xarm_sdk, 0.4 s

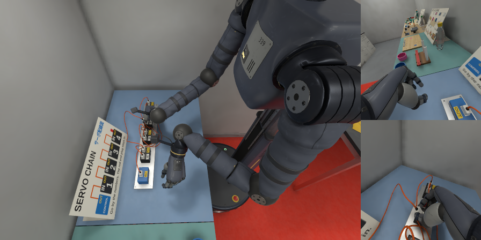R 516 -124 799, 41 -1 -91, 1 -100 1, 3, tips 16 34 124, 16 59 126, 7 45 63, -10 43 56, -22 42 51. L 396 230 858, 40 6 -91, 14 -99 -1, 10, tips 15 -29 124, 15 -64 125, 6 -44 74, -10 -40 66, -21 -39 60. Base. Camera 349 437 1560, -3 -59 -81, -100 3 2
right.set_servo_cartesian([515.6, -124.4, 799.2, 179.1, -24.3, 0.7])
right.set_gripper_position(29)
right.move_thumb(15.6, 33.8, 124.0)
right.move_index(15.6, 59.1, 125.6)
right.move_middle(7.0, 45.1, 63.0)
right.move_ring(-9.9, 42.7, 56.3)
right.move_little(-21.9, 41.9, 51.2)
left.set_servo_cartesian([395.8, 229.7, 858.3, -179.7, -23.9, 8.0])
left.set_gripper_position(88)
left.move_thumb(14.7, -29.2, 124.1)
left.move_index(15.4, -64.3, 125.3)
left.move_middle(6.5, -43.9, 74.1)
left.move_ring(-9.7, -40.1, 65.9)
left.move_little(-21.1, -38.8, 59.7)
base.move(0.0, 0.0, 0.0)

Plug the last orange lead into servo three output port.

right.set_servo_cartesian([501.4, -123.7, 798.0, 179.2, -24.1, 0.7])
right.set_gripper_position(0)
right.move_thumb(17.7, 58.6, 113.8)
right.move_index(20.7, 32.9, 113.5)
right.move_middle(6.9, 45.2, 63.2)
right.move_ring(-9.9, 42.8, 56.0)
right.move_little(-21.2, 41.5, 51.1)
left.set_servo_cartesian([395.9, 229.5, 858.3, -179.7, -23.9, 8.0])
left.set_gripper_position(82)
left.move_thumb(14.3, -29.3, 124.1)
left.move_index(15.3, -63.9, 125.2)
left.move_middle(6.4, -43.4, 73.7)
left.move_ring(-9.7, -40.1, 65.6)
left.move_little(-21.3, -39.3, 59.3)
